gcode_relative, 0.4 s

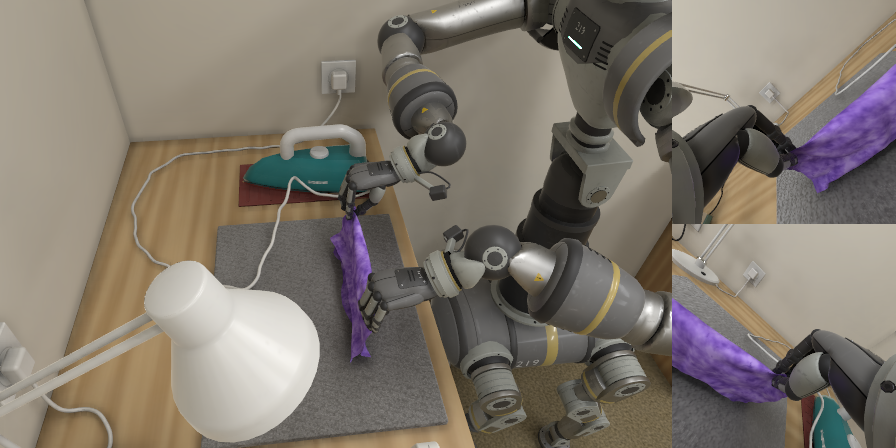R 535 117 1027, 38 0 -93, 93 1 38, 0, tips 12 30 103, 18 39 104, 3 37 105, -11 38 102, -24 40 92. L 534 332 1021, 38 0 -92, -92 0 -38, 0, tips 13 -28 104, 18 -39 104, 4 -36 105, -11 -38 102, -23 -40 92. Camera 642 781 1633, -9 -72 -69, -99 12 1

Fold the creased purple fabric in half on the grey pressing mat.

T1 G91 G1 X27.4 Y-0.7 Z13.9 A-0.2 B2.5 C-0.2 S0.0
T2 G91 G1 X29.6 Y-1.9 Z12.0 A-0.1 B2.7 C-0.4 S0.0
